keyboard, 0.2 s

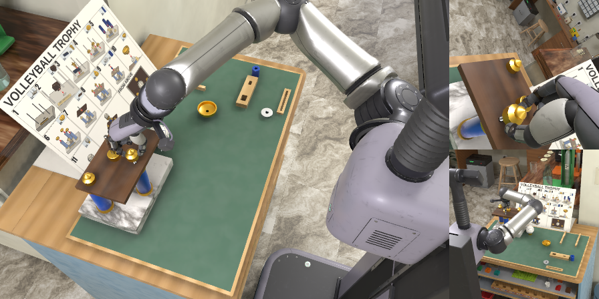R -202 666 447, 1 100 0, -100 1 -4, 12, tips 12 23 104, 12 56 105, 5 37 54, -8 35 48. Base. Camera 866, 0 83 56, 100 1 0

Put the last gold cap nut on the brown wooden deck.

> f1 x12
